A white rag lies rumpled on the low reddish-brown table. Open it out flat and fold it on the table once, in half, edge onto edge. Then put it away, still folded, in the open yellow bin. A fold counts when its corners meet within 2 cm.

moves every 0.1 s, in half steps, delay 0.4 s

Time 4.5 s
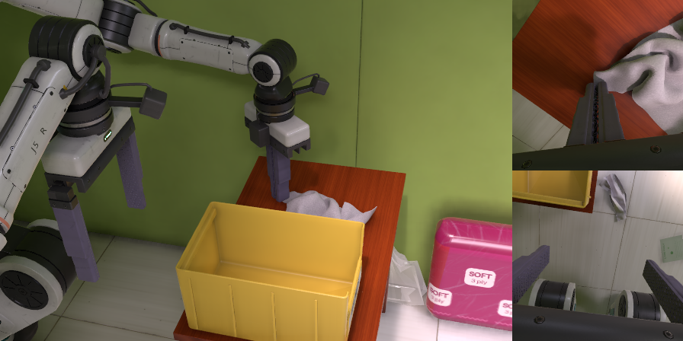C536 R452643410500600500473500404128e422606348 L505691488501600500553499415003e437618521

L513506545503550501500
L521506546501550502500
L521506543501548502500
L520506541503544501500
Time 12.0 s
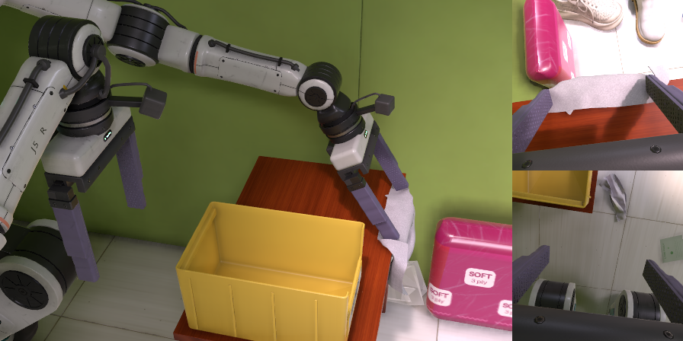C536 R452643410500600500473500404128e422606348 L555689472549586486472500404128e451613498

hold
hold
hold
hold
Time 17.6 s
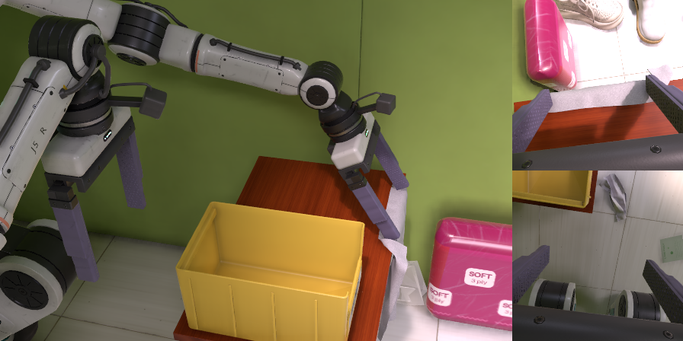C536 R452643410500600500473500404128e422606348 L556689472548586486472500404128e452613497

L489508504
L479510507502500504500
L466510512502500508500
L452510517504500511500
L443510520505500513500
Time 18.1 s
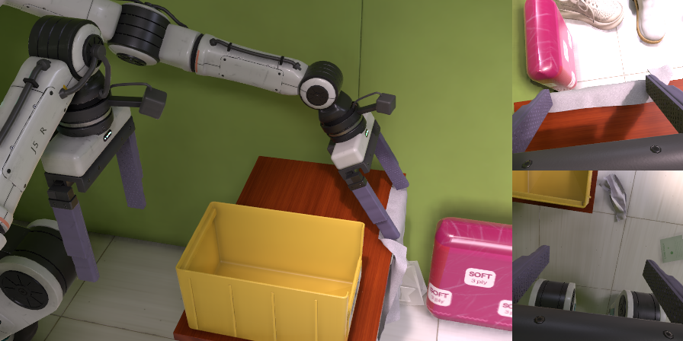C536 R452643410500600500473500404128e422606348 L556689472548586486472500404128e452613497

L440510519503500514500
L441510521503500514500
L441510521506500515500
L438510520506500515500
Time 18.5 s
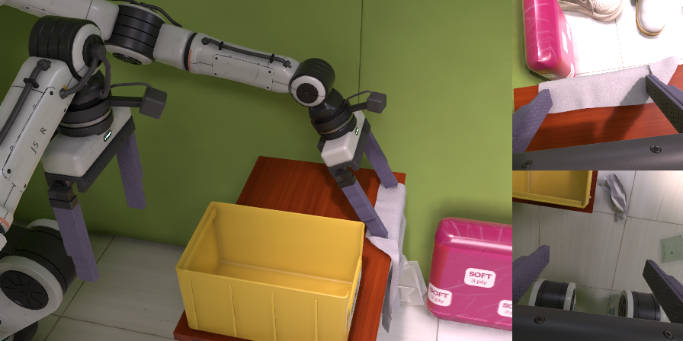C536 R452643410500600500473500404128e422606348 L551689474546588487473500404128e448615504

L438510520503500514500
L439510522503500514500e483496535
L441510521506500515500e483492532
L440510519504500516500
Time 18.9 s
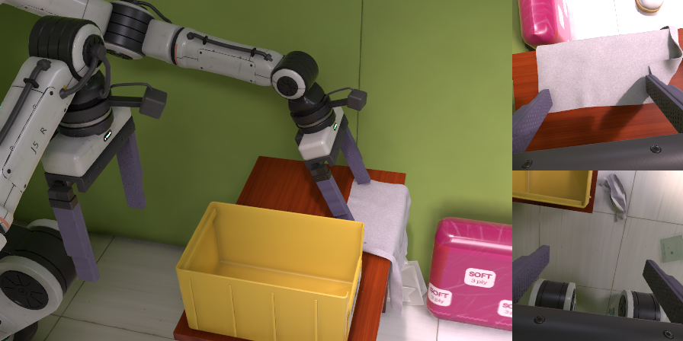C536 R452643410500600500473500404128e422606348 L538689478537592490473500404128e443617512

L438510520504502516500
L438510520505502513500
L440510519505500513500
L440510519503500514500
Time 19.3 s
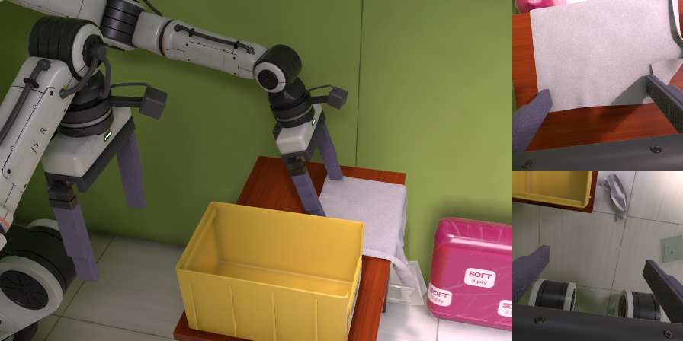C536 R452643410500600500473500404128e422606348 L525690482530595492473500404128e438616520

L444510519503500514500
L458510514504500511500
L471510509
L482510505501500506500
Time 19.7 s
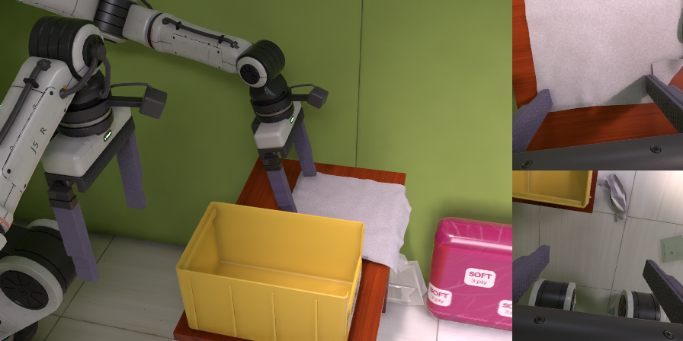C536 R452643410500600500473500404128e422606348 L513690486521598494473500404128e434615526

hold
hold
L494498501501500502494
L495484498501504502490
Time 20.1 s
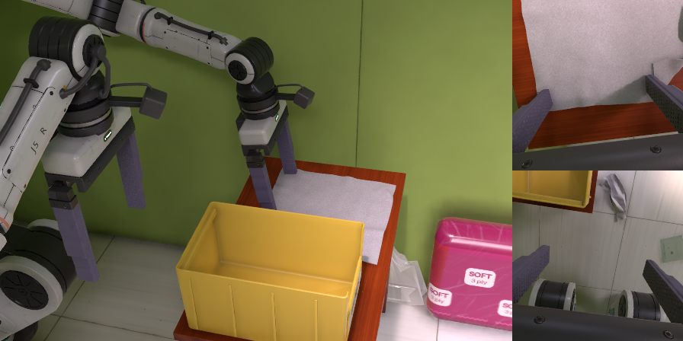C536 R452643410500600500473500404128e422606348 L505690488515599496473500404128e431614530

L501470490499512503490
L509466479501520506460
L516476466502534508460
L519488455501546511460
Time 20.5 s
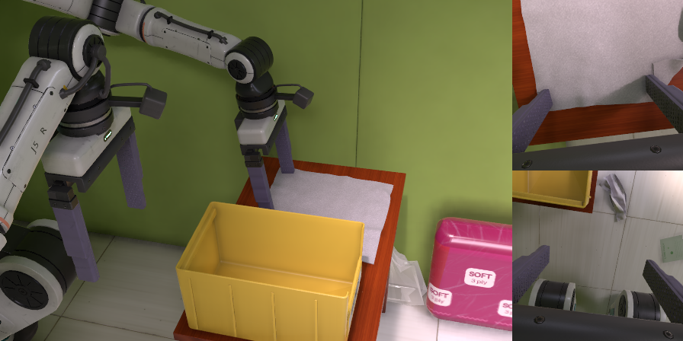C536 R452643410500600500473500404128e422606348 L504690489514599496473500404128e431614530

L519496451501550513460
L519500448501552511460
L519500451501552511471
L519500455501548511500
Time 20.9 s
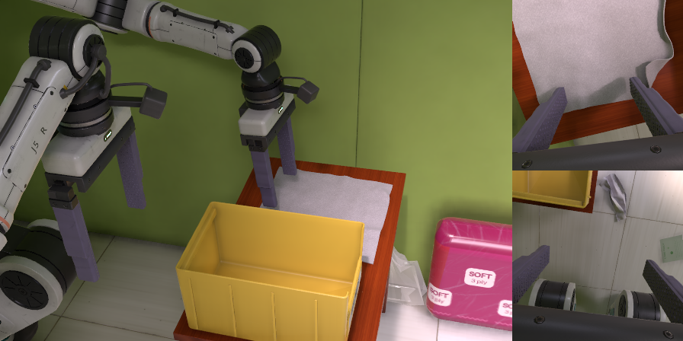C536 R452643410500600500473500404128e422606348 L506684484509599495457499410078e436612527

L515500465501536506500
L508500477502522504500
L504500491501510502500
hold
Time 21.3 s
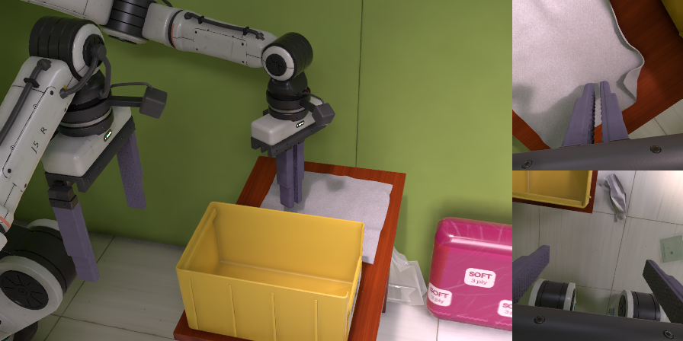C536 R452643410500600500473500404128e422606348 L510684473497600494426494433007e446612514

hold
hold
L500508500
L500518500
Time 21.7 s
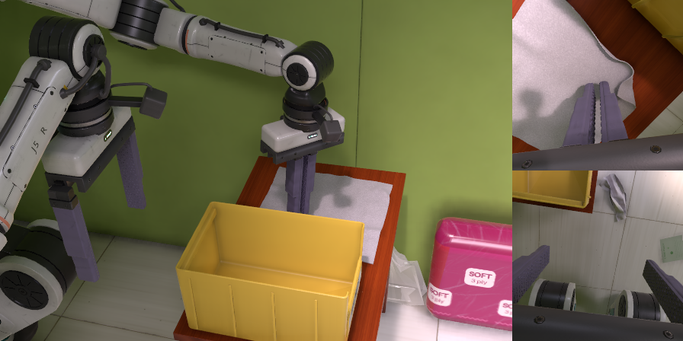C536 R452643410500600500473500404128e422606348 L512684468492600496415491448007e451610506

L500526500
L500528500
L500524500
L500518500
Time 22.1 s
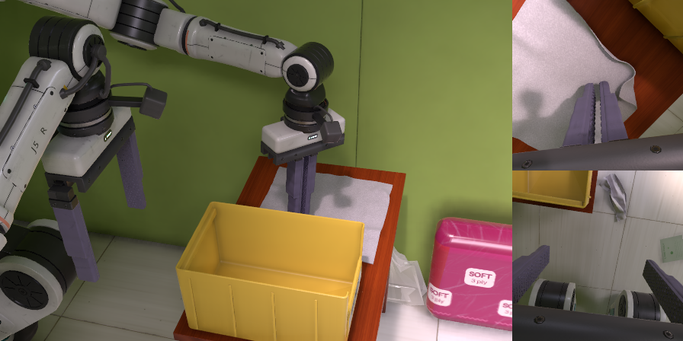C536 R452643410500600500473500404128e422606348 L512685468493600496415491448007e451610506

L500510500
hold
hold
L495506498503500496513
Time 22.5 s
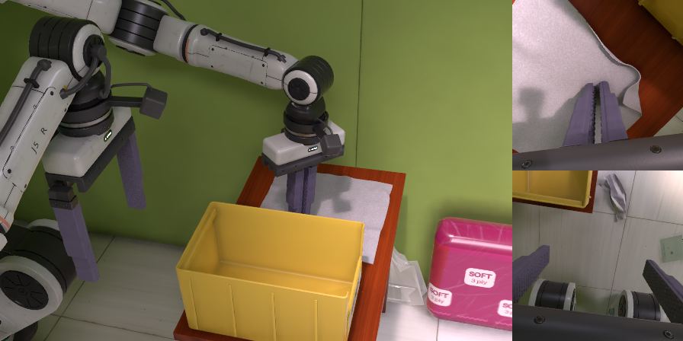C536 R452643410500600500473500404128e422606348 L512690468492600496415491448007e451612504

L488506495503500494525
L484504493503500496500
L485506494503500496523
L484506493
L485504494502500499512
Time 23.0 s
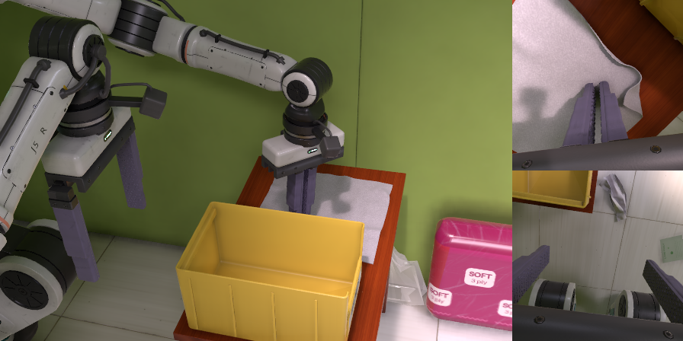C536 R452643410500600500473500404128e422606348 L512690468494600496415493448007e450612504

L484504493
L485504494500500500512
L484504493
L485504494501500502512
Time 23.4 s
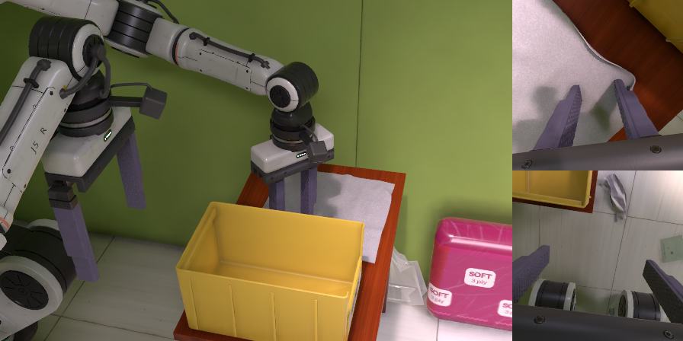C536 R452643410500600500473500404128e422606348 L510690466498600498415498448045e448614507

L484504493
L487504493500500500513
L484504493
L487504493
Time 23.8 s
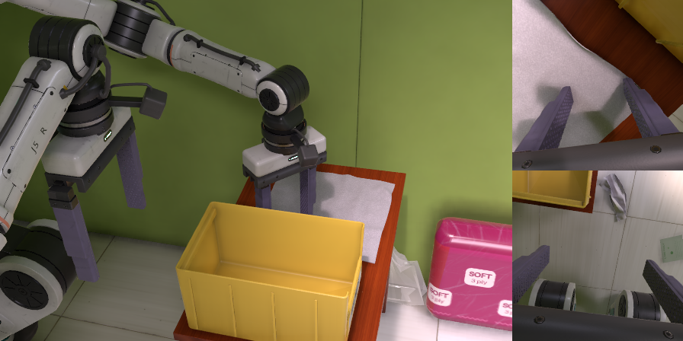C536 R452643410500600500473500404128e422606348 L507691464499600499415499448069e446615508

L491504496
hold
hold
L497492499499500503495
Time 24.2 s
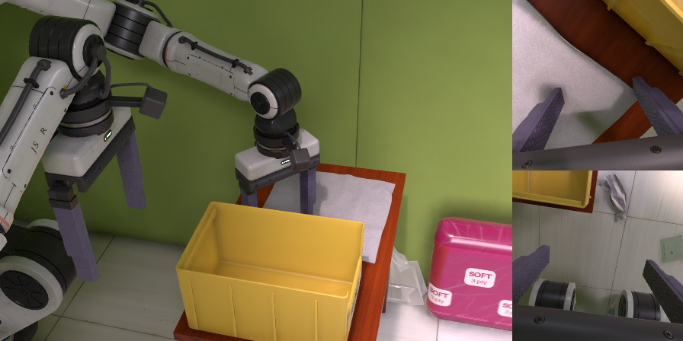C536 R452643410500600500473500404128e422606348 L504691463500600500415500448094e445616509

L495480498499496503490
L492468498500484500476
L486466496502472499464
L477476492504456498500e494500510
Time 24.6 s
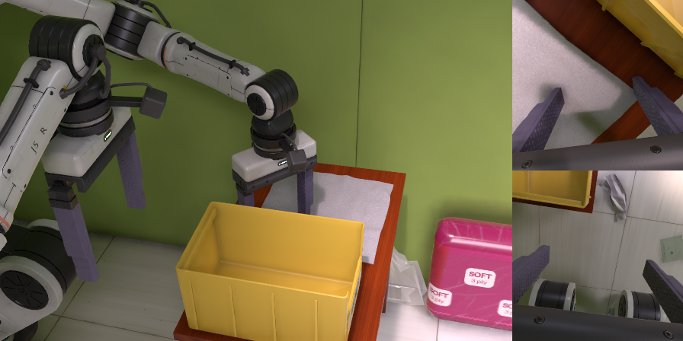C536 R452643410500600500473500404128e422606348 L503691462500600500415500448094e445616509

L470486487504440498490
L468494488504436498500
L469496490504440498500
L476498490502454499500
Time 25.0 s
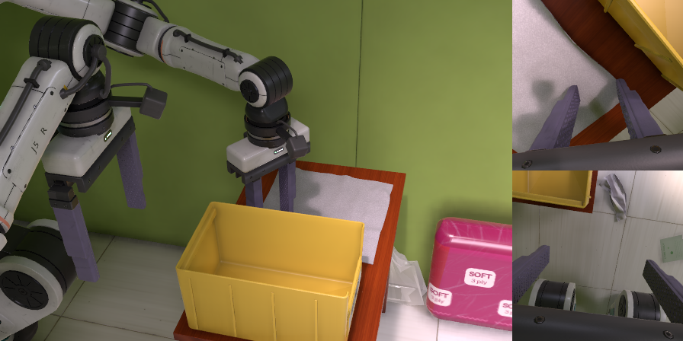C536 R452643410500600500473500404128e422606348 L501685462500600500421500439050e445615511

L484498493500470500500
L492500498500486500500
hold
hold
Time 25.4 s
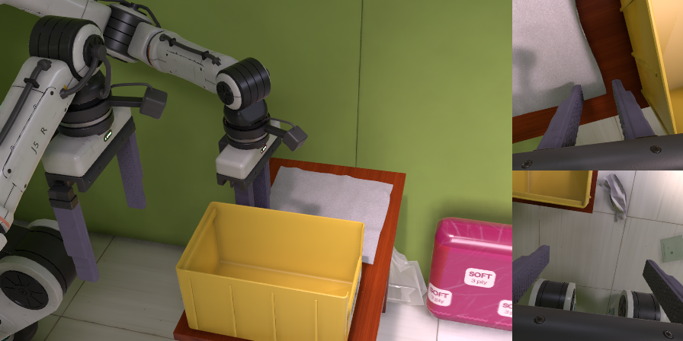C536 R452643410500600500473500404128e422606348 L494682459501600503460503408040e442618512

L500512500
L500526500
L497536499
L497536499
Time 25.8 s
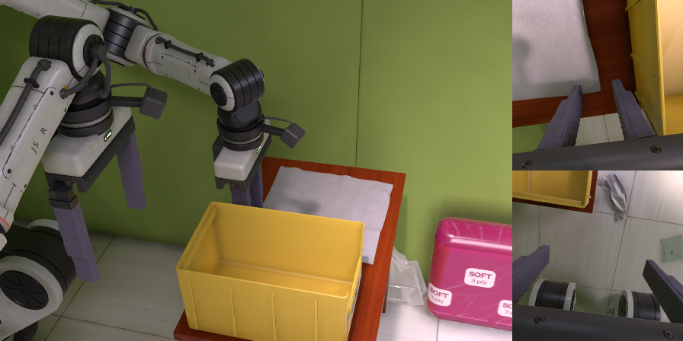C536 R452643410500600500473500404128e422606348 L493682458501600503469503405040e441619511

L497526499
L500514500
hold
L500502500500498500500
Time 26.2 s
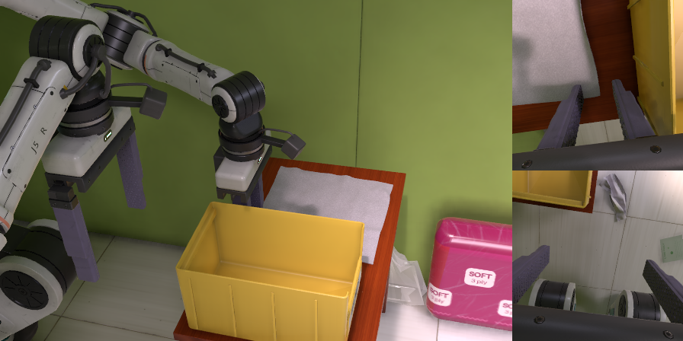C536 R452643410500600500473500404128e422606348 L493687458501600503469503405040e440621511

L500502500500498500487
hold
hold
hold
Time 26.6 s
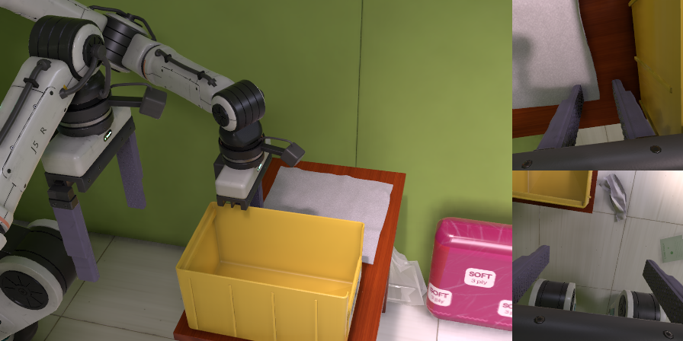C536 R452643410500600500473500404128e422606348 L492691458501600503469503405040e439622510

L499502498500500500487
hold
L499504498
L499504498500500500493
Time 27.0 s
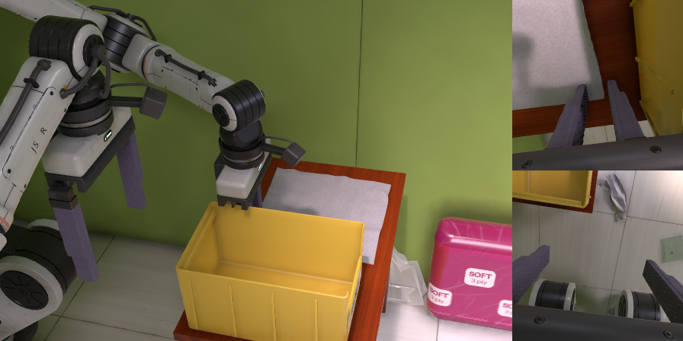C536 R452643410500600500473500404128e422606348 L492691458501600503470503405027e439622510

L499504498500500500493
hold
hold
hold
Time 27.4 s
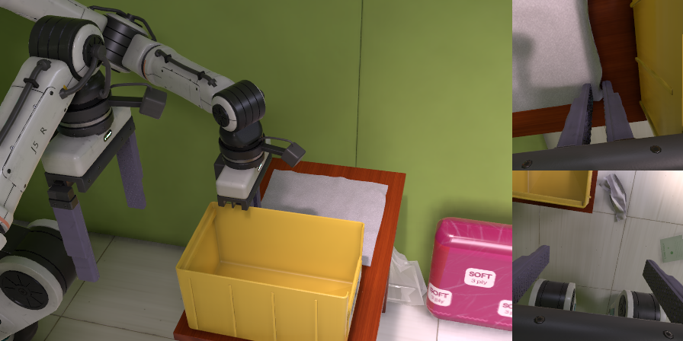C536 R452643410500600500473500404128e422606348 L493691458501600504470504405006e439622510

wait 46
L498500501
L497496499
L500496500500500500495
hold
L500500500
hold
hold
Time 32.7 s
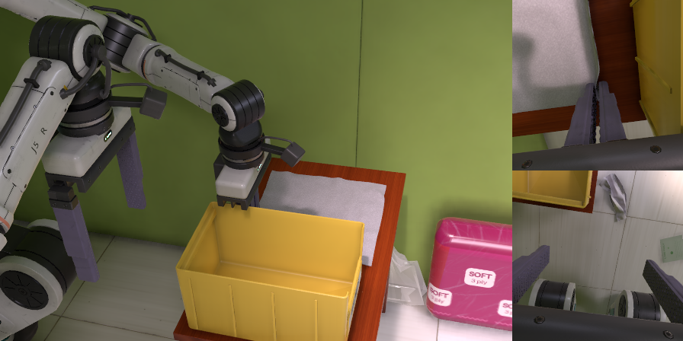C536 R452643410500600500473500404128e422606348 L492690458501600504470504405005e439622510

hold
hold
L501490506
L504476511502498499500
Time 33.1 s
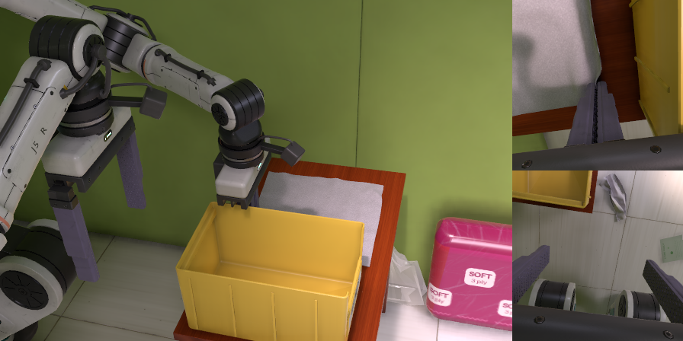C536 R452643410500600500473500404128e422606348 L492690458501600504470504405002e439622510

L507460521502496499500
L508450532504496500500
L512454546506496499500
L512466560506496499500
L514478572506498499500
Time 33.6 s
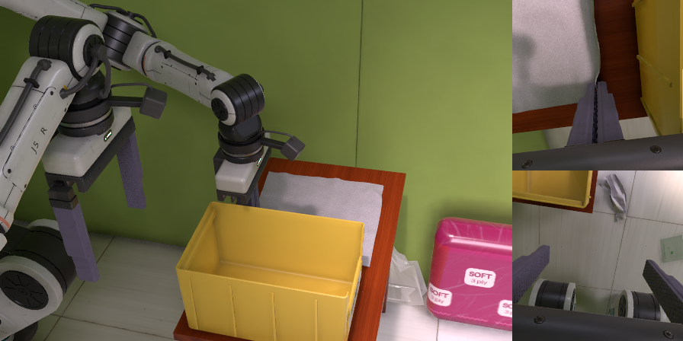C536 R452643410500600500473500404128e422606348 L493688460502600504471504405002e440621511

L518488579506500499500
L516500575504500500500
L513508573504500500500
L512520567
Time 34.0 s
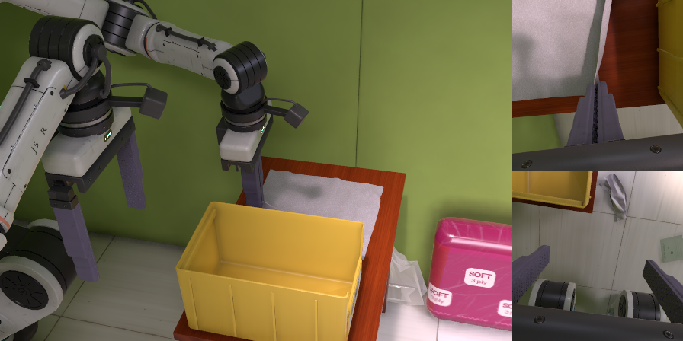C536 R452643410500600500473500404128e422606348 L495678469503600508474508404002e440617517

L509526559504500498500
L508530555504500498500
L508528548
L507522537502500499500
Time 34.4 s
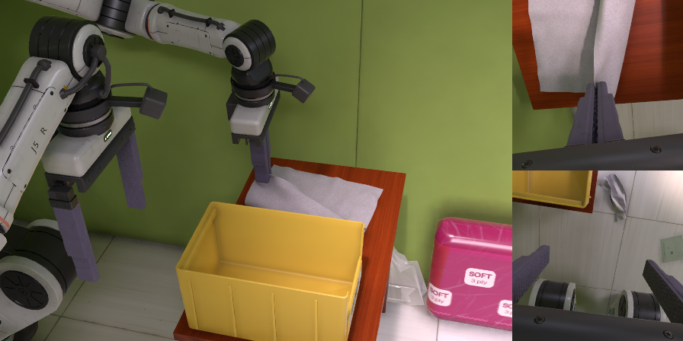C536 R452643410500600500473500404128e422606348 L498677486503599511474512404002e437613525

L504514523
L502506512
L500502504
hold
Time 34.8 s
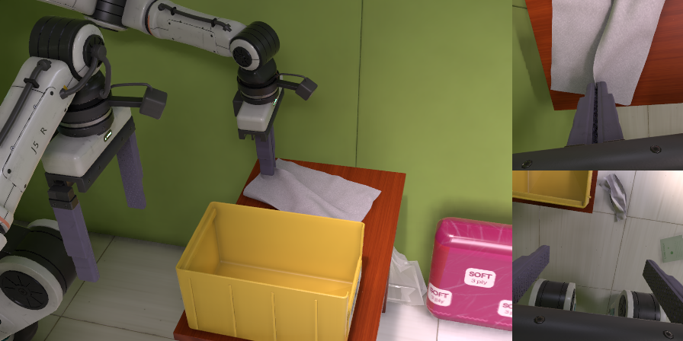C536 R452643410500600500473500404128e422606348 L500684498503599513474513404002e434611529

hold
hold
hold
L501492493497502504500
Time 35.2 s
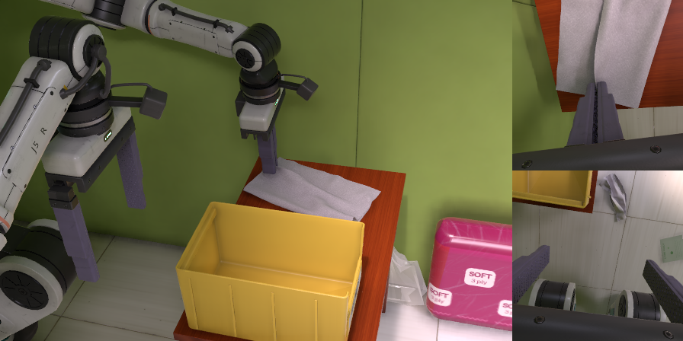C536 R452643410500600500473500404128e422606348 L501685502504599513474514404002e433611530

L501482486495504507500
L503470473493506513500
L505462463491508516500
L504454454491506516500
L502452449493504516500
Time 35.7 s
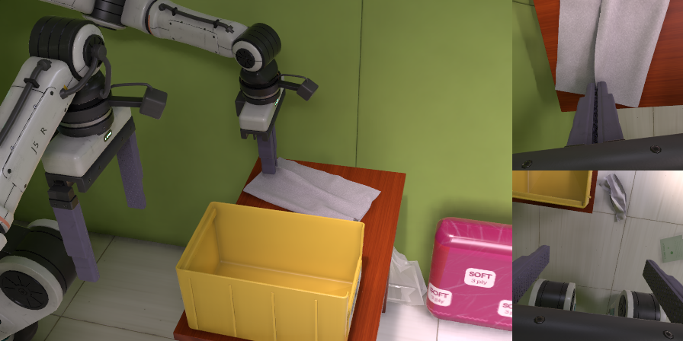C536 R452643410500600500473500404128e422606348 L501685501503599513473513405002e434611530

L502456446494502515500
L501460444494500515500
L500466445493498513500
L497472449494498510500e528482473
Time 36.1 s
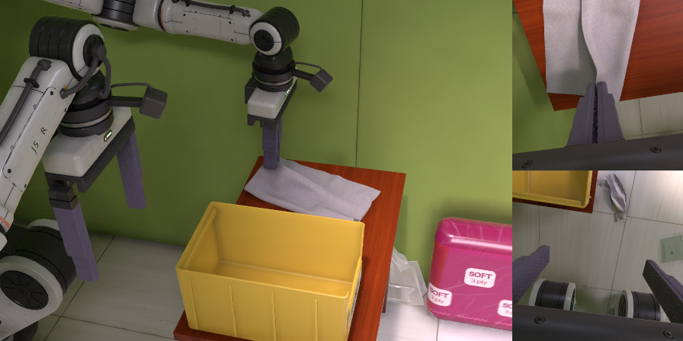C536 R452643410500600500473500404128e422606348 L502677493493600506468503405002e440610524

L498482460495498507500e521480484
L500488475496498505500e513486491
L498494488
L498498496498500501500
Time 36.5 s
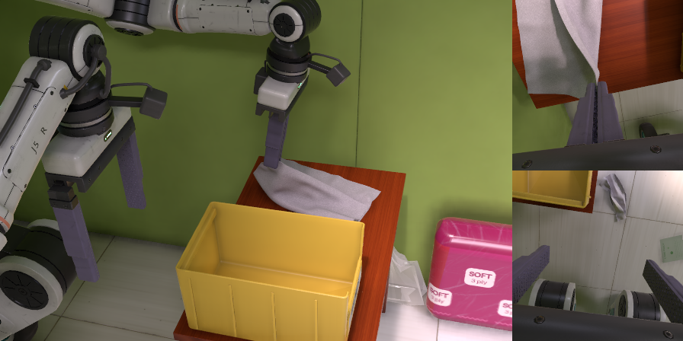C536 R452643410500600500473500404128e422606348 L502668483483599502467496406002e448608515

hold
hold
hold
hold
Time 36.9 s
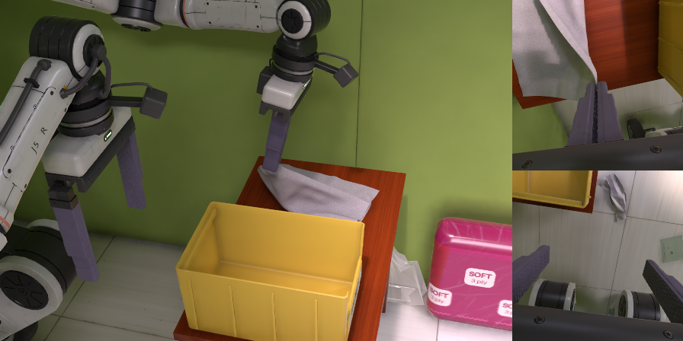C536 R452643410500600500473500404128e422606348 L501665475478598499469492405002e451605513

hold
L505498513500504500500
L508496527502508499500
L514494547505512497500
L520496562507516496500
L523500572509518495500
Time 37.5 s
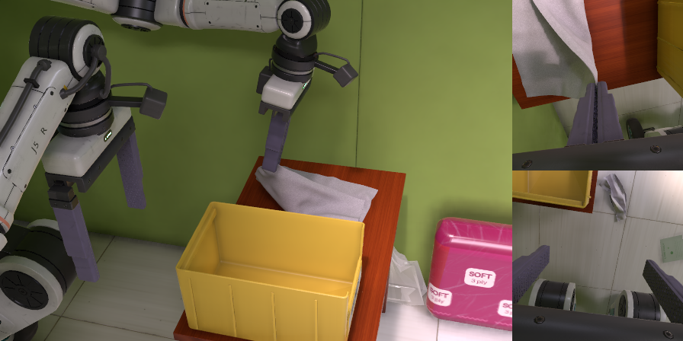C536 R452643410500600500473500404128e422606348 L501665475478597498469491405002e451605513

L523510574510520492500
L524522573510520490500
L524534569512522489500
L523544563511522487500
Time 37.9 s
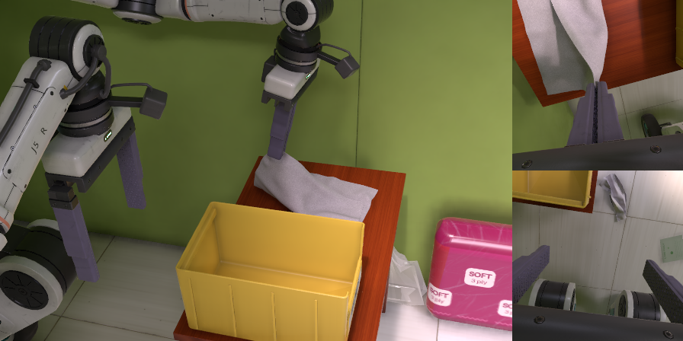C536 R452643410500600500473500404128e422606348 L504664485479598503460495408002e451603515

L521552555507522484500
L517554548505520484500
L510552538506518485500
L504542528505512488500
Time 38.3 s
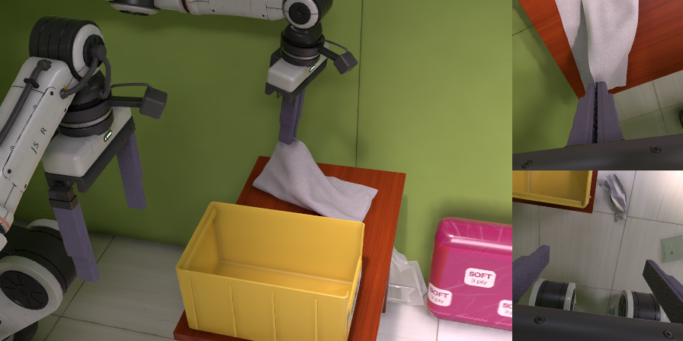C536 R452643410500600500473500404128e422606348 L510668501487598514446505416002e449601520

L501528518502506492500
L498512508
hold
L500500500
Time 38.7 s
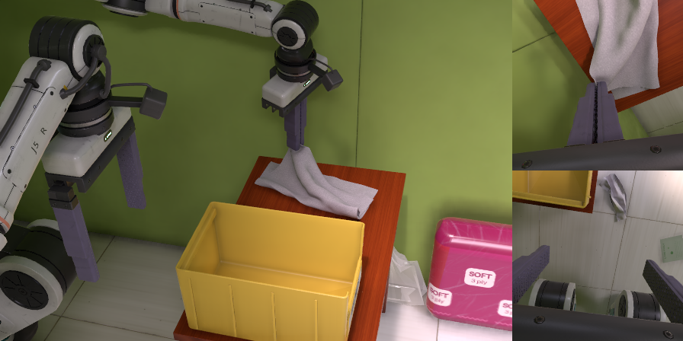C536 R452643410500600500473500404128e422606348 L513680511500598519435515425002e444604525

hold
hold
L501506497497500499500
L500512496495498498500
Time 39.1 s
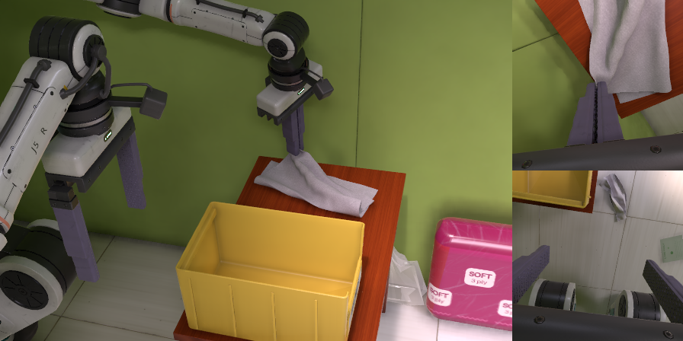C536 R452643410500600500473500404128e422606348 L513684514504598520434518427002e441605527

L499518489492496498500
L497520481489494497500
L494518476489492497500
L492512473490492499500
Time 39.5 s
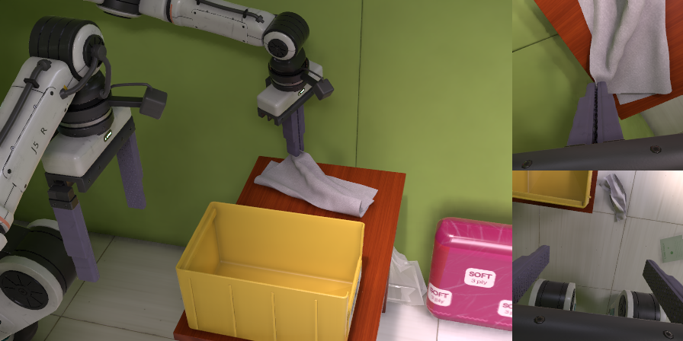C536 R452643410500600500473500404128e422606348 L513685514504598519434517427002e441605527

L494506476493494499500
L495502482496498500500
hold
hold
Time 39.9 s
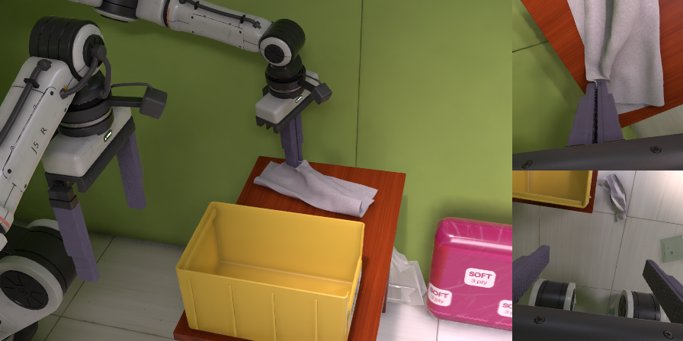C536 R452643410500600500473500404128e422606348 L512688509506599512439513422002e440607528

hold
L500500500500498500514
L500500500500498500509
hold
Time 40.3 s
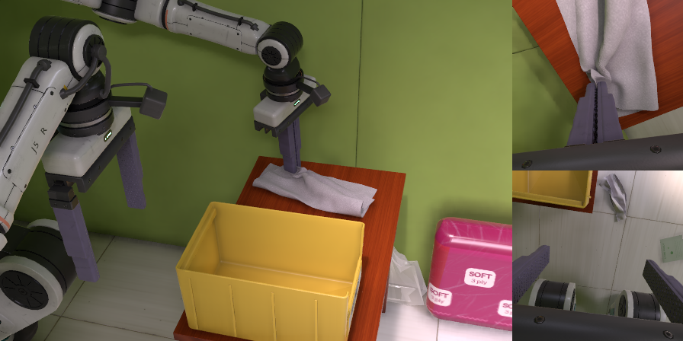C536 R452643410500600500473500404128e422606348 L511689506505599509440511421002e439608528

hold
hold
hold
hold
hold
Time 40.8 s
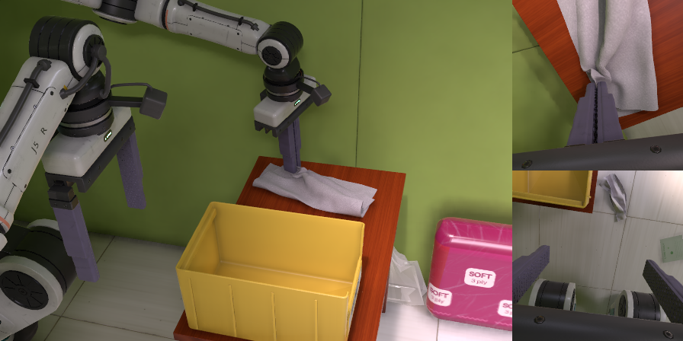C536 R452643410500600500473500404128e422606348 L511689506505599509441511420002e439608528

L500500500500500500505
hold
hold
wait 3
L500494500
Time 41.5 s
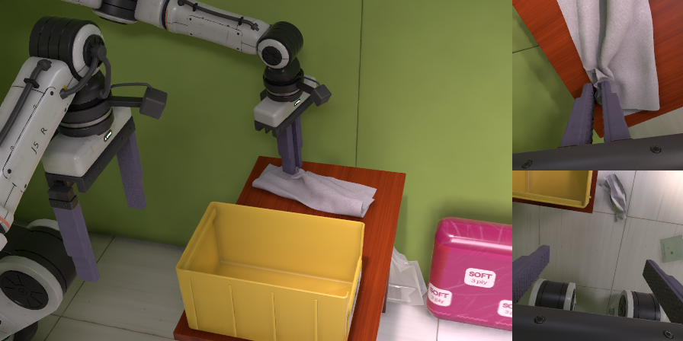C536 R452643410500600500473500404128e422606348 L511689506505599509441511420011e439608528

L500482500
L505464497499500498500e504482511
L511450492496500497500
L526450481493496495493
L548462462487494489500
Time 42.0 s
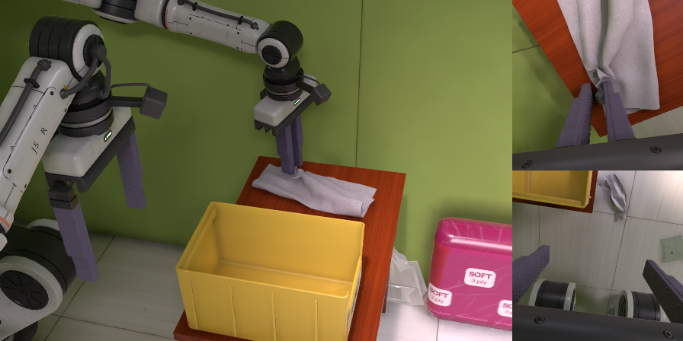C536 R452643410500600500473500404128e422606348 L511688506505599509441511420016e439608528

L565476448484492484490
L576488440482490480500
L583498436480488479500
L583506439480488479500
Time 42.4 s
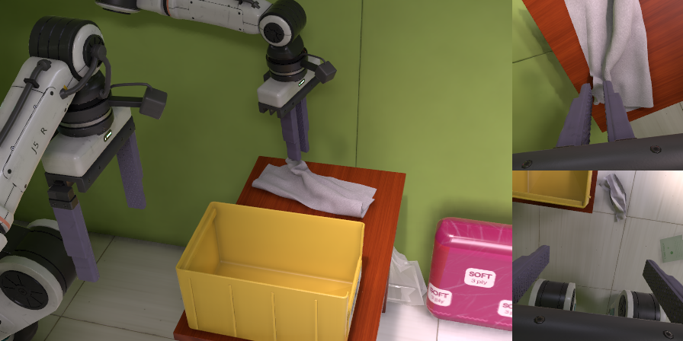C536 R452643410500600500473500404128e422606348 L514679504508599506442510419016e440604529

L576520442482490480500
L568538449485492481500
L553544459487494484500
L536536474492494489500
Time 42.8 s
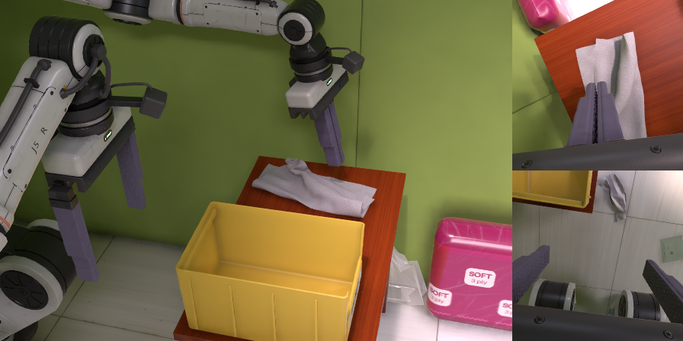C536 R452643410500600500473500404128e422606348 L533676490523597492450505413002e446606521

L522522486496496493500
hold
L503502501499500498500
hold
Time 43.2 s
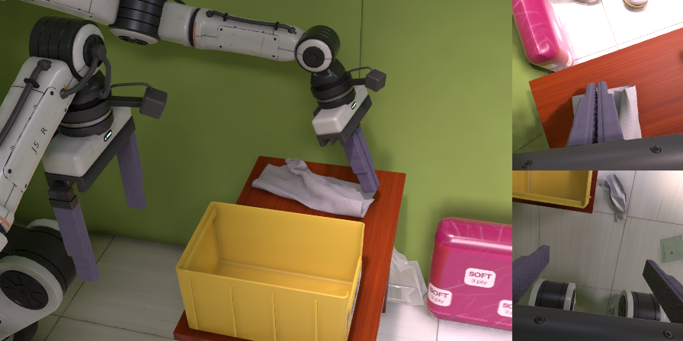C536 R452643410500600500473500404128e422606348 L546683480534592483455500410002e450609509

hold
L498508501
L498516501
L498518501
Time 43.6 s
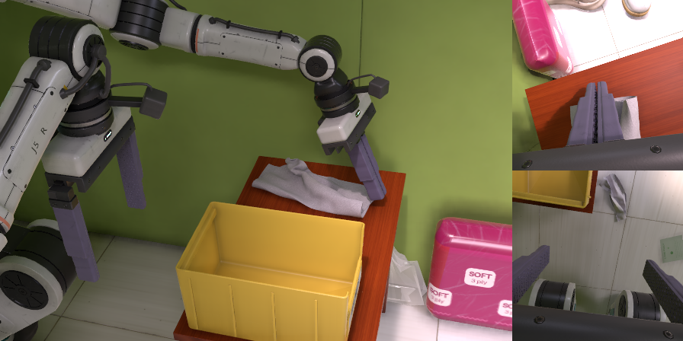C536 R452643410500600500473500404128e422606348 L548685478536591482456500410002e451610506

L500516500
L500514500
L500510500
hold
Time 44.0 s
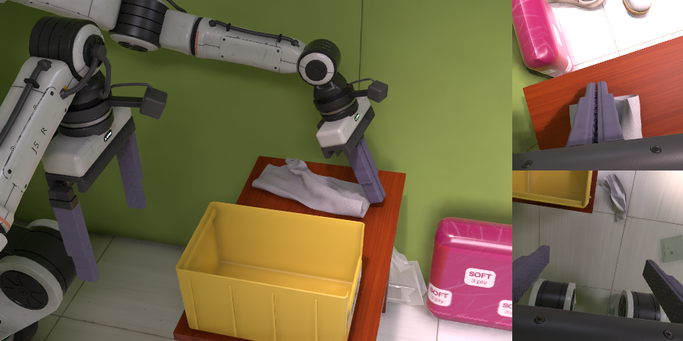C536 R452643410500600500473500404128e422606348 L548688479536591482456500410002e451611506

hold
L501508502
L505508504
L508508511
L512508518
